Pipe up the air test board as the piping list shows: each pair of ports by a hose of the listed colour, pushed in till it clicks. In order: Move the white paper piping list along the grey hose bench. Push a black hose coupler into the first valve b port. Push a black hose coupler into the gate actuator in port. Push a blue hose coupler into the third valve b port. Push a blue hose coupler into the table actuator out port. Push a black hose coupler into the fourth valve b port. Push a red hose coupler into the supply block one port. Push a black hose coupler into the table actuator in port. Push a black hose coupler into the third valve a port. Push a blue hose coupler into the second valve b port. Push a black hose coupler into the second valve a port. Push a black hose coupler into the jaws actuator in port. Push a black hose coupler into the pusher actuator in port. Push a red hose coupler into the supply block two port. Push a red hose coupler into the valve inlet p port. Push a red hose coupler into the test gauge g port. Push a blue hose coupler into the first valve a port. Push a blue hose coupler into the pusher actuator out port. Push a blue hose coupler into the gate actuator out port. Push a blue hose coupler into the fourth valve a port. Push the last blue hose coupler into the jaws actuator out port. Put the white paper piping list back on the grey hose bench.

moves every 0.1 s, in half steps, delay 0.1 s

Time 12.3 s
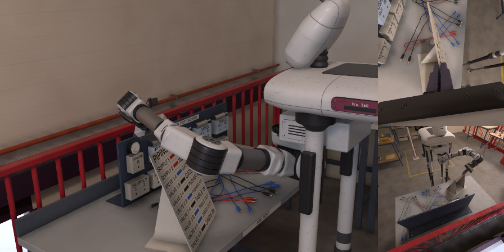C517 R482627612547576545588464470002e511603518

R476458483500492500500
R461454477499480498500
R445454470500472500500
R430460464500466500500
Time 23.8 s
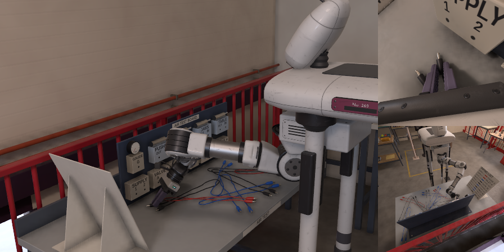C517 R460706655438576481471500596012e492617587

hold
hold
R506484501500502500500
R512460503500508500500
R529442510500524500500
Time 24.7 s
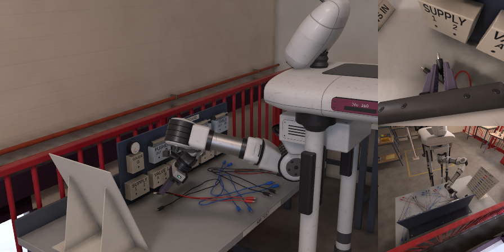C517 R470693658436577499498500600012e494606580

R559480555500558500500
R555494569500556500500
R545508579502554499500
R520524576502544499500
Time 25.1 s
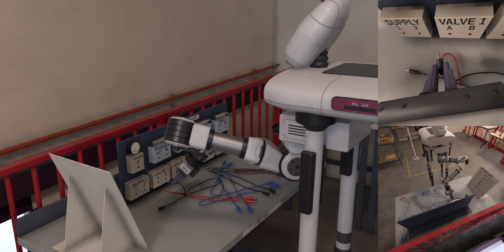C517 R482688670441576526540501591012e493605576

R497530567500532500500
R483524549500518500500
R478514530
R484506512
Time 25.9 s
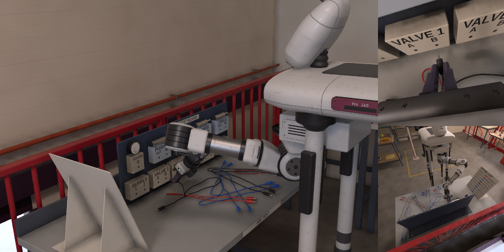C517 R481694686449577540562500578012e493611582

R494500505e502494506
R486500511
R484500512
R486502511
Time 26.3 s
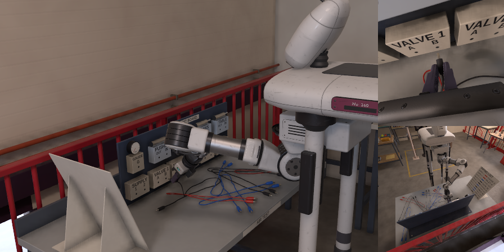C517 R480694687449576540562500578012e493610583

R487502513
R487500513
hold
R497498502
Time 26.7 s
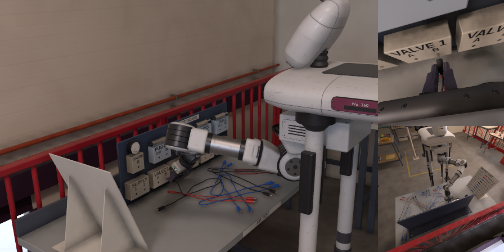C517 R477695689449577540562500579012e493612585

hold
hold
R491498507
R483498514
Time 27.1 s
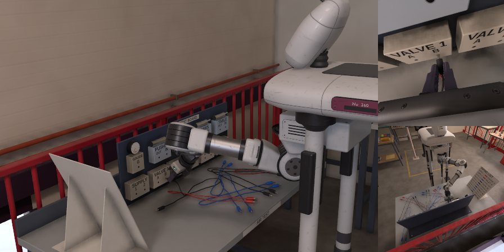C517 R477695690450577539562500579012e493612585

R480498516
R478498517
R481500515
hold
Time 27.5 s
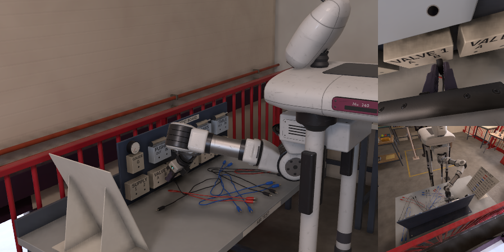C517 R475695691450578539562500579012e493612587

hold
R480500516
R475500520
R473500521505500503500
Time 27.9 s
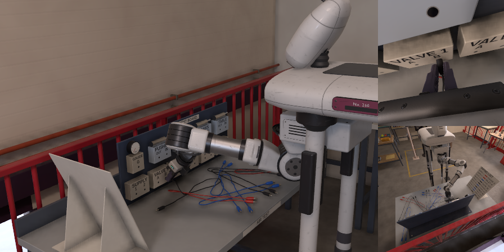C517 R474694691451578538562501579012e493612587

hold
hold
hold
R489498509
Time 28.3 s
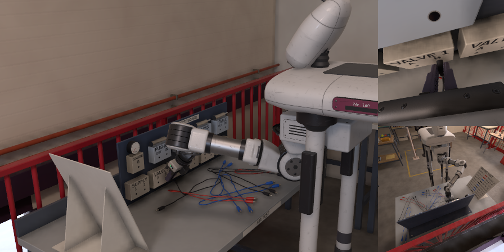C517 R474695692451579538562500579012e493612587

R498498501507500505516
R500498500e500496497
R500498500502500503500
hold
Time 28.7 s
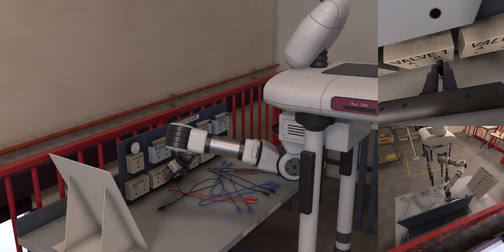C517 R474695692450577539562500579014e493612586

hold
hold
hold
hold
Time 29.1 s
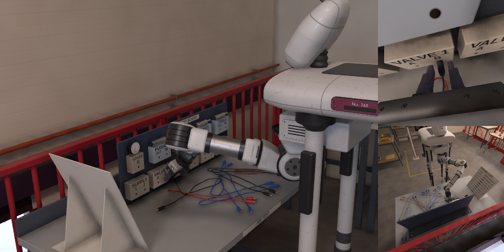C517 R474694692450577540562500579028e493612586

R510482490500492500500
R515464478500482500500
R516462462500462500500
R510472448500444500500
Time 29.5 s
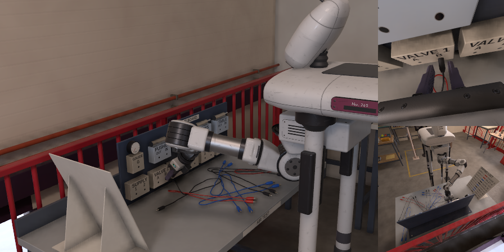C517 R476690689447577537557500582028e494609586

R505482442500434500500e510486528
R500490439499430498500
R497498438497428500500
R495506440498428501500
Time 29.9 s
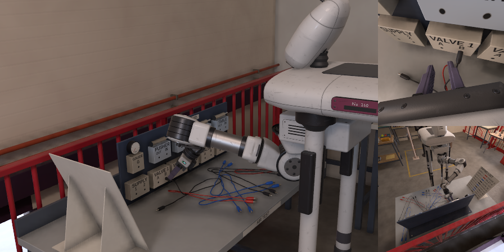C517 R477686677437577510514499599028e495606590

R495514440498428501500
R495518440499428498500
R495522440499430498500
R495524443498438501500
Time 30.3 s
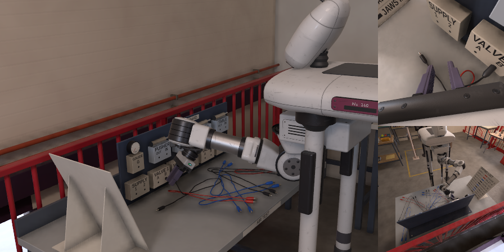C517 R476688664441577476462500592028e495611595

R496524450498454501500
R496522460500472500500
R497514477500488500500
hold
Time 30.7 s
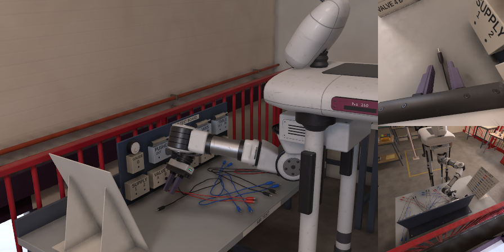C517 R475693653453577456432500573028e494616594

R500500500
hold
R498504497
R486524488500498500500
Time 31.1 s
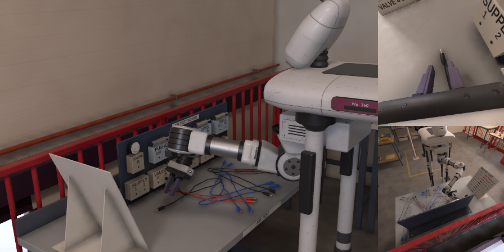C517 R475694652453577456431500572028e494617594

R474544480
R471548477
R478542479
R486532486
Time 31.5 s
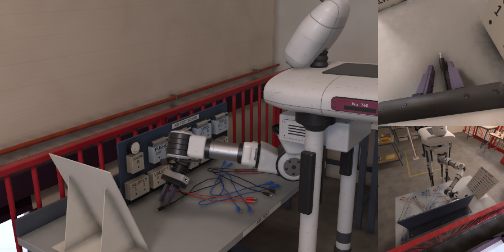C517 R470702648454577455430500571028e493621592

R490524490500500500472
R495514497
hold
hold
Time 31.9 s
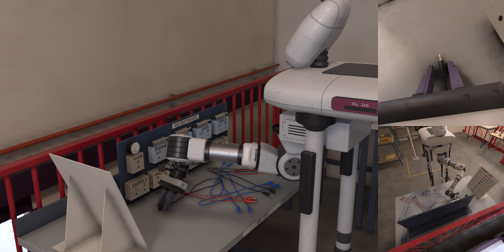C517 R468706646454577455430500571028e493623591

hold
hold
hold
hold
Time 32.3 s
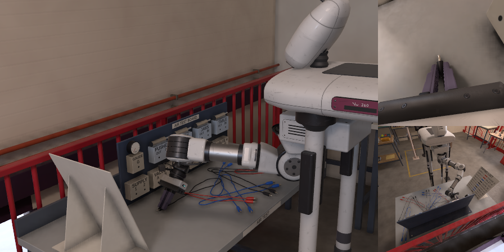C517 R468706646454577455430500571012e493623591

hold
R504478505500502500500
R511452514500506500500
R527436534500520500500
R543436550500534500500
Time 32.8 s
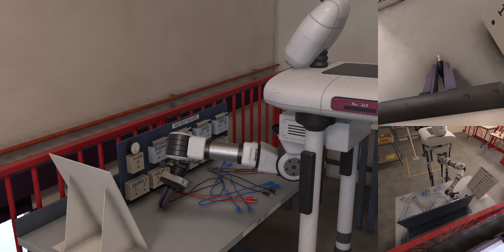C517 R469702648453577456432500573012e493620591

R551440561500542500500
R558446566500546500500
R560452569500550500500
R562460571500554500500
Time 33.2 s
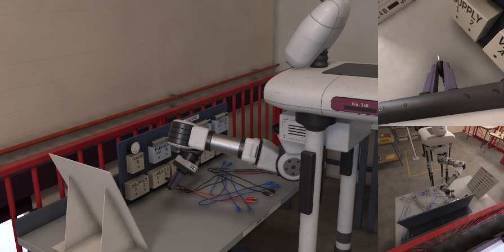C517 R480688660442577472456500590012e495611594

R560464572500554500500
R560466572500554500500
R561466574502554499500
R558466576502554499500
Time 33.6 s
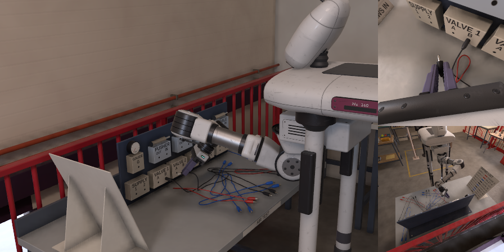C517 R493680676436576497495500600012e498605599

R558466582500554500500
R554466590500552500500
R547466598500550500500
R536468599500546500500
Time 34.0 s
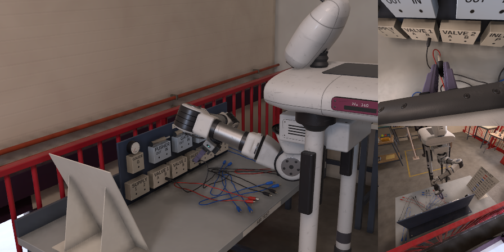C517 R506673694440577522535500594012e501601604

R516474597502538499500
R497484587502528499500
R483492562502514499500
R479496537
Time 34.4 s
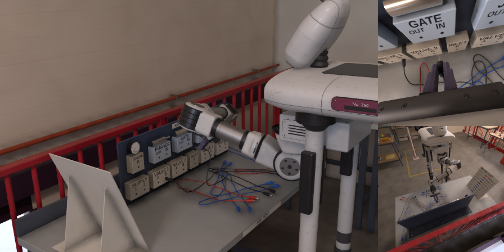C517 R510667715449577538560500580012e504603611

R484500515
R492502503501500502500
hold
R499500498500500500500
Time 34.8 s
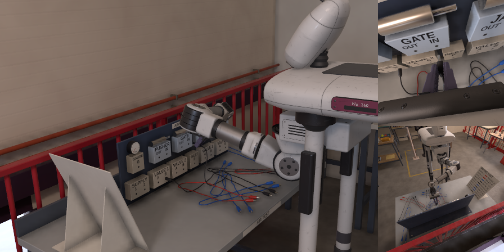C517 R507667720450577540562500579012e505604613

hold
R494500505
R483502511e504498505
R478502515
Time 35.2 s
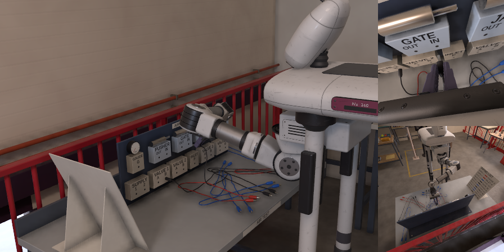C517 R507667720450577540562500579012e505604613

R480500513
R483500514
R480498516
R477498519
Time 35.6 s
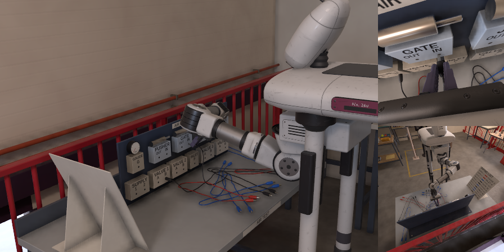C517 R502667723450577540562500579012e506605615

R471498521
R474498518
R480498513
R480498513
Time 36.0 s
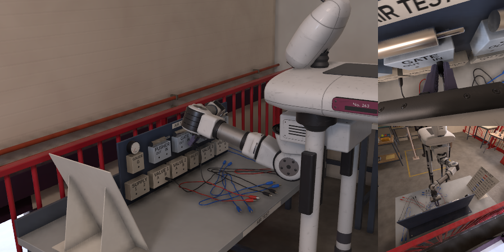C517 R500667725451578538562500579012e506606617

hold
hold
R488498507
R495498504505500503516
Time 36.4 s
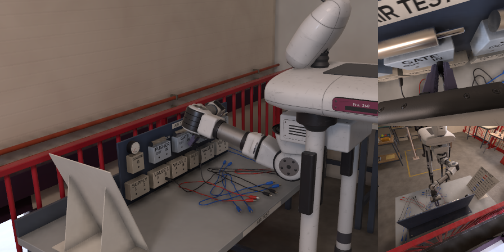C517 R500667725451578538562500579012e506606617

R497498502
R495498504502500503500
hold
hold
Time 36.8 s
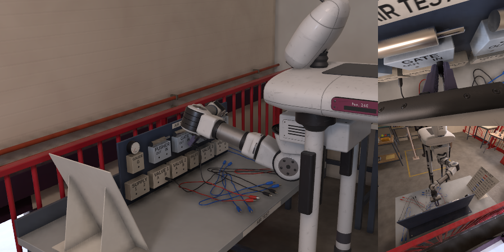C517 R500667726450577539562500579014e506606616

hold
hold
hold
hold
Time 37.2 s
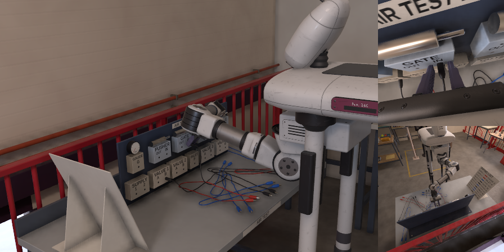C517 R499667726450577540562500579028e506606616

R515482496500502500506
R535466495500506500500
R561468513500518500500
R580484533500528500500
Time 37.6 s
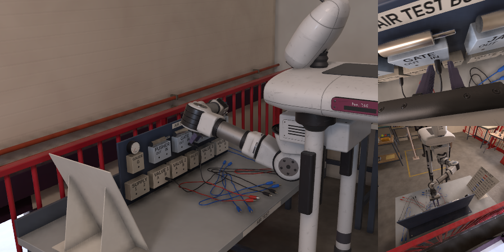C517 R504662726451577542565500576028e507604616

R584514548500536500500
R579540555500540500500
R571560554500542500500
R565570550502544499500
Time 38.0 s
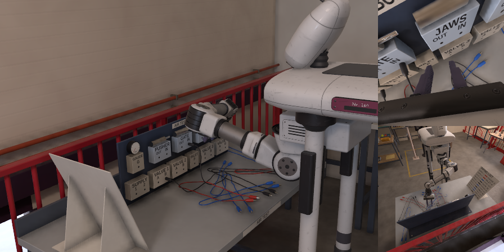C517 R522667736464577553583500556034e509607621

R558574551502544499500
R554574554500542500500
R550570557500538500500
R547566552502534499500e527544537
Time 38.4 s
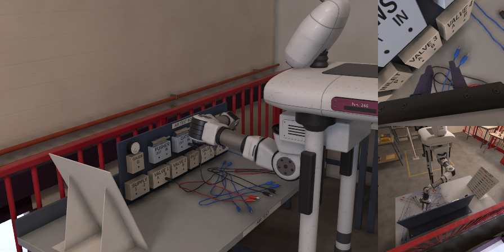C517 R534682748483577562596500527034e512618628

R536556543502522499500e526536530
R526542530500512500500
R512524516
R504506505
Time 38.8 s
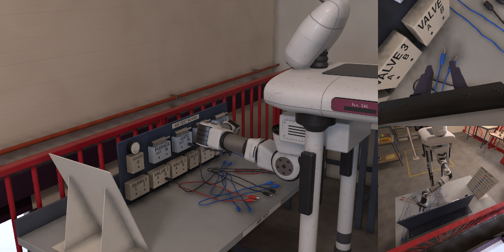C517 R542693756492577563599500512034e518627635

hold
hold
R496522521
R493544539
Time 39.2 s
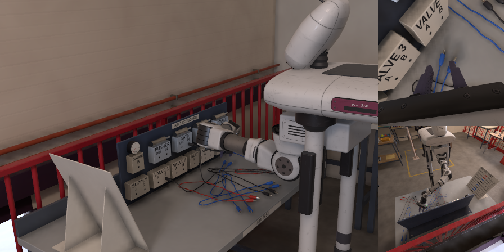C517 R542694757492577564599500512034e518627636

R494552541500502500500
R495544532
R498534520
R500524513503500500466
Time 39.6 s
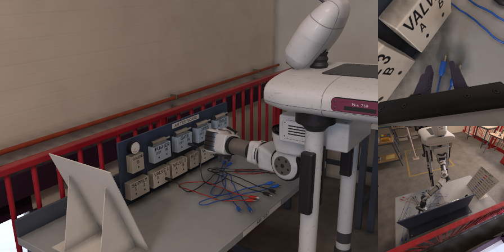C517 R541704765493577563599500512034e525635641

R498512507
hold
R500500500
hold
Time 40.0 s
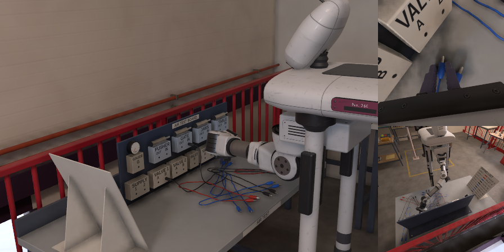C517 R540706766493576564599500511013e527638642

hold
hold
hold
hold
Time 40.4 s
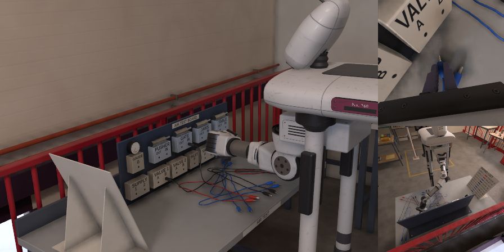C517 R540706766493576564599500511012e527638642

hold
hold
hold
hold
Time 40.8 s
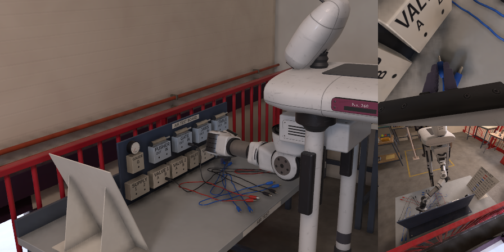C517 R540706766493576564599500511012e527638642

hold
R506476498500494500500
R513452494499486498500
R524444486497464500500
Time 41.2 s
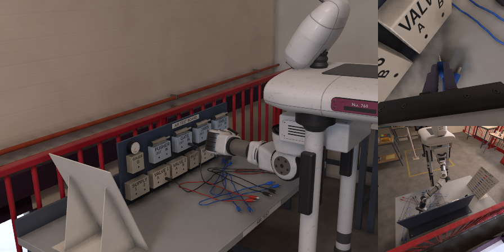C517 R541703765491576564599500515012e527637642

R530450474498442501500
R519456459501430502500
R496466447500428500500
R467488449500434500500
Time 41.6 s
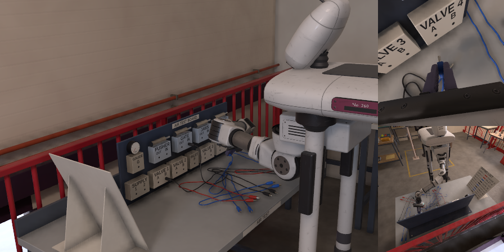C517 R546693758466576555584499554012e530627645

R444508462498444501500
R447516488498466501500
R462514510
R479508512500498500500
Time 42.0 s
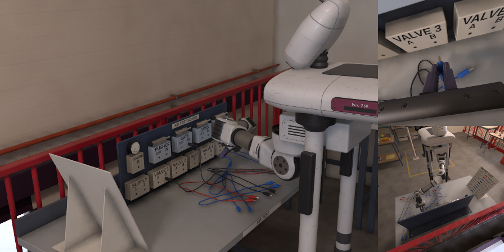C517 R536694753450577540562500579012e533627647

hold
hold
hold
hold
R489500509
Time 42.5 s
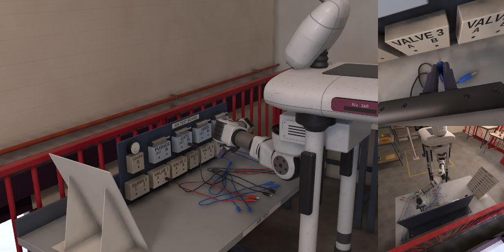C517 R534694754450577540562500579012e534628648

R477500516
R475500517
R478500515
R478500515
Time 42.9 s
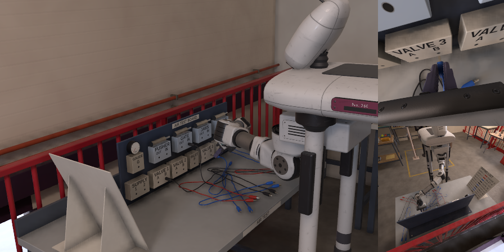C517 R530694757450577540562500579012e536629649

R478500517
R472502520
R471502521
R475502517
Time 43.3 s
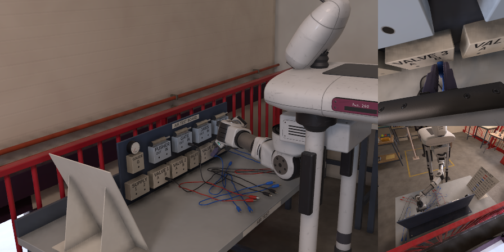C517 R526694760450577539562500579012e538631650

hold
R480502513
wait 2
R486500508
R492500503505500503516
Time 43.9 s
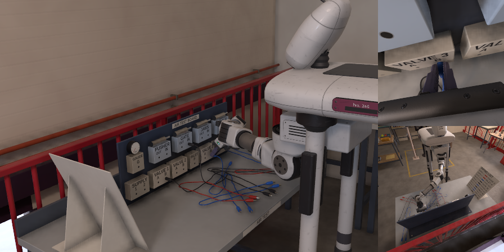C517 R526694760451578538562500579012e540631651

R494500502
R494500502
hold
hold
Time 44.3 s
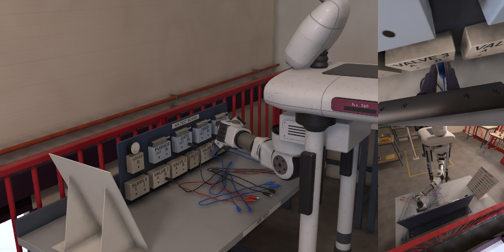C517 R526694760450577539561500579024e538631650

hold
hold
hold
hold
R510480490500506500500
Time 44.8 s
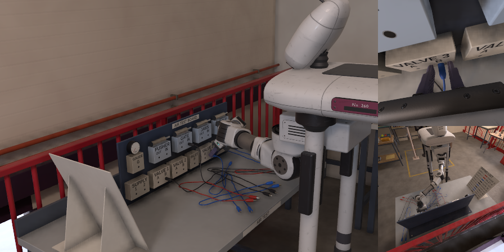C517 R526694760449576540562499579028e538631650

R521460475500516500500
R527450453500536500500
R532458434499554498500e398440420
R530470422497562500500
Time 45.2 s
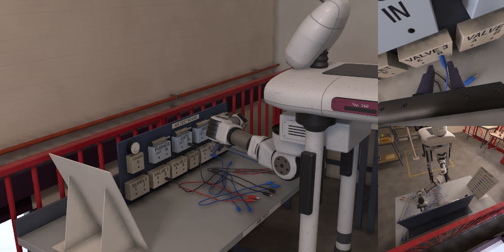C517 R530686753458576549575500566028e528624643

R529484418498566501500
R527494415500566500500
R525500413499562498500
R520504423499546498500
